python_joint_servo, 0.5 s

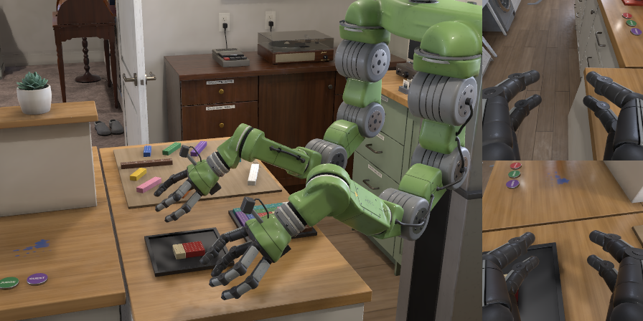R joints -26 -4 50 72 -3 -85 145, 662 -36 987, 80 -9 -59, -12 -99 0, 68, tips 18 -42 146, 18 42 147, -18 42 147, -18 -42 147. L joints 30 -10 62 72 51 -89 91, 632 399 1037, 82 0 -57, 0 -100 0, 58, tips 18 37 147, 18 -37 147, -18 -37 147, -18 38 147. Torso joints 694. Base. Camera 855 1367 1641, -25 -90 -36, -96 27 0
right.servo_j([-0.454, -0.064, 0.878, 1.253, -0.046, -1.485, 2.529])
right.gripper.move(0.068)
right.move_thumb(0.018, -0.042, 0.146)
right.move_index(0.018, 0.042, 0.147)
right.move_middle(-0.018, 0.042, 0.147)
right.move_ring(-0.018, -0.042, 0.147)
left.servo_j([0.526, -0.175, 1.088, 1.256, 0.895, -1.554, 1.584])
left.gripper.move(0.058)
left.move_thumb(0.018, 0.037, 0.147)
left.move_index(0.018, -0.037, 0.147)
left.move_middle(-0.018, -0.037, 0.147)
left.move_ring(-0.018, 0.038, 0.147)
torso.move(0.694)
base.move(0.000, 0.000, 0.000)

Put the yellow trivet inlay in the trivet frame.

right.servo_j([-0.165, -0.144, 0.904, 1.316, 0.000, -1.439, 2.426])
right.gripper.move(0.080)
right.move_thumb(0.018, -0.048, 0.146)
right.move_index(0.018, 0.048, 0.147)
right.move_middle(-0.018, 0.048, 0.147)
right.move_ring(-0.018, -0.048, 0.147)
left.servo_j([0.526, -0.174, 1.088, 1.256, 0.894, -1.553, 1.584])
left.move_middle(-0.018, -0.036, 0.146)
